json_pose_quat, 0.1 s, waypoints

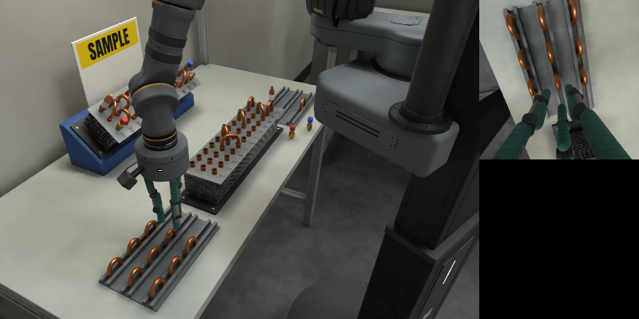R 276 443 76, 0 0 -100, 57 82 0, 31. Base. Camera -292 692 678, 64 -49 -60, -61 -79 0
{"arm": {"position": [0.276, 0.443, 0.076], "rotation": [0.001, -0.300, -0.954, -0.001], "gripper": 0.031}, "base": [0.000, 0.000, 0.000]}

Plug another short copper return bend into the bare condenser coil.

{"arm": {"position": [0.276, 0.443, 0.061]}, "base": [-0.001, 0.000, 0.000]}
